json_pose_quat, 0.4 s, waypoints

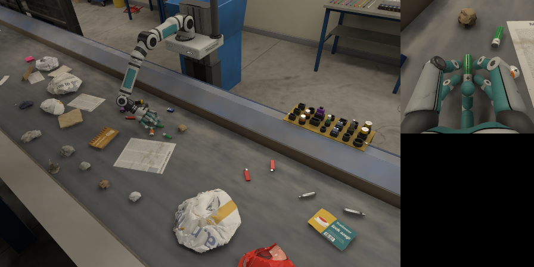R 643 220 18, -31 70 -64, 75 -24 -62, 33, tips 0 -31 147, 29 -9 147, 13 18 147, 13 -17 93, -21 -8 147. Base. Camera 1493 1434 1189, -54 -52 -66, -64 76 -8
{"arm": {"position": [0.643, 0.220, 0.018], "rotation": [0.421, -0.787, -0.449, -0.045], "gripper": 0.033, "thumb": [0.000, -0.031, 0.147], "index": [0.029, -0.009, 0.147], "middle": [0.013, 0.018, 0.147], "ring": [0.013, -0.017, 0.093], "little": [-0.021, -0.008, 0.147]}, "base": [0.000, 0.000, 0.000]}

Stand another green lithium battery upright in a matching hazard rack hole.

{"arm": {"rotation": [0.420, -0.787, -0.449, -0.046], "gripper": 0.028, "index": [0.030, -0.010, 0.147], "middle": [0.009, 0.012, 0.147], "ring": [0.013, -0.017, 0.094], "little": [-0.014, -0.005, 0.147]}}
